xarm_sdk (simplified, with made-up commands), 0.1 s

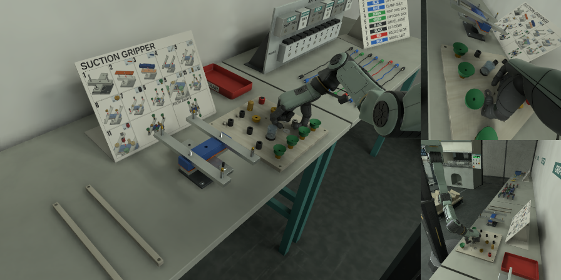R 2 -594 11, 3 -1 -100, 94 -35 3, 19, tips 22 30 129, 23 83 130, 8 52 90, -13 48 79. Base. Camera 611 142 669, -32 -71 -62, -93 36 6
arm.set_servo_cartesian([1.5, -594.1, 10.6, 178.0, -0.3, 69.3])
arm.set_gripper_position(139)
arm.move_thumb(22.4, 29.6, 128.5)
arm.move_index(22.9, 82.6, 130.4)
arm.move_middle(7.6, 52.4, 89.6)
arm.move_ring(-13.4, 48.3, 79.5)
base.move(0.0, 0.0, 0.0)

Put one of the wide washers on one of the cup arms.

arm.set_servo_cartesian([1.3, -594.5, 9.1, 178.1, -0.1, 69.4])
arm.move_thumb(22.3, 29.6, 128.4)
arm.move_index(22.9, 82.7, 130.3)
arm.move_middle(7.6, 52.4, 89.0)
arm.move_ring(-13.4, 47.6, 79.8)
